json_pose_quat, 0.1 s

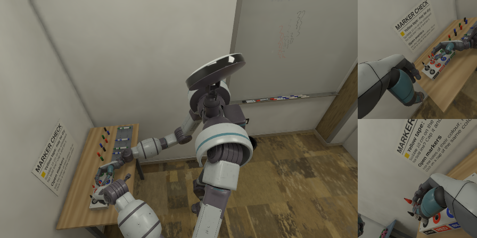R 704 45 926, 5 100 0, 100 -5 0, 10, tips 21 46 153, 33 76 155, 9 76 155. L 581 227 1044, 0 0 -100, -94 34 0, 40, tips 21 -28 153, 34 -88 154, 9 -88 154. Base. Camera 189 689 2056, -1 -72 -69, -100 6 -5
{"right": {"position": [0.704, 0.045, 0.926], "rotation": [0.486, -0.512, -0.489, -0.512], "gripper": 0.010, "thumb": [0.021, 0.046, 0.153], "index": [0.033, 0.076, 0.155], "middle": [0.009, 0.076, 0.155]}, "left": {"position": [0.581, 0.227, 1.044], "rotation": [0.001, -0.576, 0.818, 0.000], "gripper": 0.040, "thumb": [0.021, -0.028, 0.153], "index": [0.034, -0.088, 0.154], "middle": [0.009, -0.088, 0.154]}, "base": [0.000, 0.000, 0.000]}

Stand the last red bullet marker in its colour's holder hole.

{"right": {"position": [0.704, 0.045, 0.925], "rotation": [0.489, -0.513, -0.486, -0.511], "gripper": 0.001, "thumb": [0.022, 0.054, 0.151], "index": [0.033, 0.071, 0.153], "middle": [0.009, 0.072, 0.154]}, "left": {"index": [0.034, -0.088, 0.155], "middle": [0.009, -0.087, 0.154]}}
